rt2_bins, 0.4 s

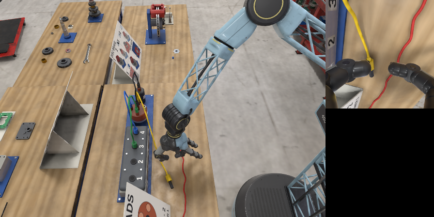R 742 -14 944, 6 8 -99, -95 -30 -8, 26, tips 0 -26 157, 30 125 157, 0 24 160, -30 125 157. Camera 721 516 1928, 6 -64 -77, -100 -6 -3

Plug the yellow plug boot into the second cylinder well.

0 138 160 111 124 159 138 211 128 128 128 128 128 128 128 128 128 128 128 128
